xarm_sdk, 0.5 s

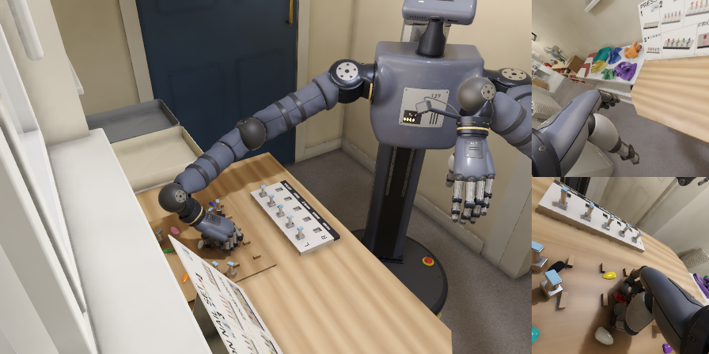R 492 -515 3, 0 2 -100, -18 98 3, 13, tips 17 27 106, 18 67 107, 7 43 74, -10 41 66, -22 39 59. L 527 24 277, 0 0 -100, -100 0 0, 96, tips 15 12 123, 21 -106 124, 4 -106 125, -13 -107 122, -28 -104 102. Base. Camera 1306 -228 873, -79 -16 -59, -18 98 -2
right.set_servo_cartesian([492.1, -515.3, 3.4, 178.6, 0.0, -169.8])
right.set_gripper_position(116)
right.move_thumb(16.9, 27.0, 105.9)
right.move_index(17.5, 67.1, 107.3)
right.move_middle(6.5, 43.1, 74.1)
right.move_ring(-9.7, 40.6, 65.9)
right.move_little(-21.5, 39.3, 59.4)
left.set_servo_cartesian([526.9, 24.0, 276.5, 180.0, 0.0, -90.0])
left.set_gripper_position(850)
left.move_thumb(15.1, 12.0, 123.1)
left.move_index(21.1, -105.7, 124.2)
left.move_middle(4.0, -106.2, 125.3)
left.move_ring(-12.5, -106.9, 121.6)
left.move_little(-28.1, -104.4, 102.2)
base.move(0.0, 0.0, 0.0)

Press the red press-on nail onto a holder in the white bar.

right.set_servo_cartesian([492.0, -514.9, 1.9, 178.6, 0.0, -169.7])
right.set_gripper_position(43)
right.move_thumb(16.9, 32.0, 106.9)
right.move_index(18.0, 60.2, 107.6)
right.move_middle(6.5, 43.1, 74.2)
right.move_ring(-9.7, 40.6, 66.0)
right.move_little(-20.5, 39.3, 59.4)
left.set_servo_cartesian([527.1, 24.0, 276.3, 180.0, 0.0, -90.0])
